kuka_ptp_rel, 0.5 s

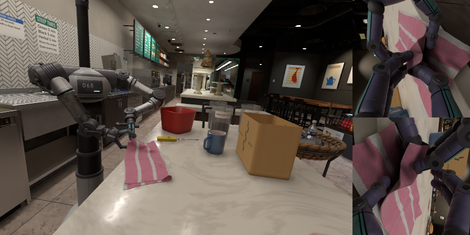R joints 97 -5 26 83 -59 41 -1, 394 96 912, 39 85 -34, 14 31 94, 44, tips 0 -29 96, 8 26 97, -8 27 97. L joints 59 54 79 125 -25 56 -83, 367 108 922, 88 -32 -34, -32 12 -94, 0, tips 0 2 97, 8 -3 98, -8 -1 98. Torso joints 368. Camera 1007 -164 1176, -76 61 -22, 61 79 8

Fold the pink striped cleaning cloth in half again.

R: PTP_REL {A1 1.36, A2 -0.22, A3 0.53, A4 -0.28, A5 -0.39, A6 -1.15, A7 1.48}
R: GRIP(30.8)
R: SET_thumb({thumb_x 0.0, thumb_y 5.7, thumb_z 0.0})
R: SET_index({index_x 0.0, index_y -3.8, index_z 0.0})
R: SET_middle({middle_x 0.0, middle_y -4.7, middle_z 0.0})
L: GRIP(0.4)
